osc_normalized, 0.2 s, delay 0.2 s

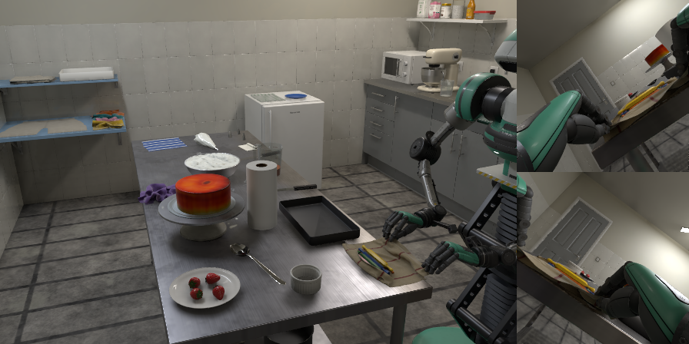R 450 -76 870, 81 12 -57, 57 9 82, 0, tips 13 43 124, 22 51 126, 4 51 125, -13 47 121, -27 49 109. L 451 110 869, 80 -16 -58, -57 11 -82, 0, tips 14 -45 124, 21 -51 126, 3 -50 126, -12 -47 122, -28 -49 109. Base. Camera 1301 1046 1594, -31 -89 -34, -94 33 -1

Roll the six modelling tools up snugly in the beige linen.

[-0.008, 0.006, -0.015, 0.000, 0.000, 0.000, 0.97, -0.025, -0.243, 0.094, 0.015, 0.181, 0.050, -0.002, 0.138, 0.031, -0.006, 0.114, 0.007, -0.001, 0.096, 0.006, 0.000, 0.000, 0.000, 0.000, 0.000, 0.000, 1.00, 0.000, 0.000, 0.000, 0.000, 0.000, 0.000, 0.000, 0.000, 0.000, 0.000, 0.000, 0.000, 0.000, 0.000, 0.000, 0.000, 0.000, 0.000]
